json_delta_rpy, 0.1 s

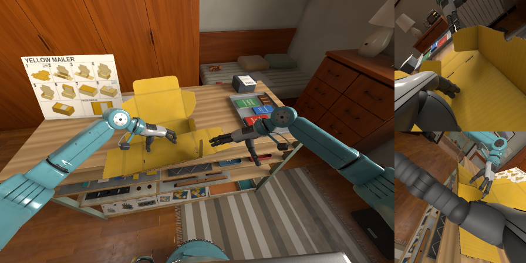R 476 -187 848, 1 7 -100, 21 97 7, 96, tips 122 1 32, 27 144 96, 5 153 102. L 531 126 835, 2 -3 -100, -33 94 -3, 96, tips 15 12 122, 21 -106 124, 4 -106 125. Base. Head -4 48. Camera 156 -6 1333, 67 -5 -74, -7 -100 0

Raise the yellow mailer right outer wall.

{"right": {"position": {"x": 8.5, "y": -1.9, "z": 2.6}, "rotation": {"roll": -1.0, "pitch": 0.5, "yaw": -3.9}}, "left": {"grip": 0.91}}
